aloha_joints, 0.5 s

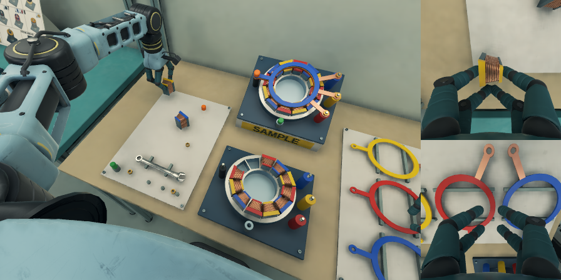R joints 114 88 -125 116 -94 79 28, 388 -395 966, 0 0 -100, -100 0 0, 21, tips 19 -19 131, 19 19 131, -19 18 131, -19 -19 131. L joints 84 44 -93 48 91 -82 3, 591 410 957, 0 0 -100, -100 2 0, 26, tips 18 21 130, 19 -22 131, -19 -4 131, -19 6 130. Torso joints 758. Base. Camera 120 27 1446, 51 21 -83, 38 -93 0
[1.465, 0.765, -1.620, 0.843, 1.596, -1.427, 0.061, 0.24, 0.018, 0.021, 0.130, 0.019, -0.022, 0.131, -0.019, -0.004, 0.131, -0.019, 0.006, 0.130, 1.991, 1.534, -2.186, 2.019, -1.646, 1.385, 0.492, 0.19, 0.019, -0.019, 0.131, 0.019, 0.019, 0.131, -0.019, 0.018, 0.131, -0.019, -0.019, 0.131, 0.758, 0.000, 0.000, 0.000]

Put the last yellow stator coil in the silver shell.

[1.515, 0.784, -1.606, 0.872, 1.590, -1.487, 0.071, 0.10, 0.018, -0.003, 0.120, 0.019, 0.016, 0.110, -0.019, 0.032, 0.103, -0.019, -0.027, 0.105, 1.991, 1.536, -2.186, 2.020, -1.647, 1.385, 0.491, 0.19, 0.019, -0.018, 0.131, 0.019, 0.019, 0.131, -0.019, 0.018, 0.132, -0.019, -0.019, 0.131, 0.758, 0.000, 0.000, 0.000]
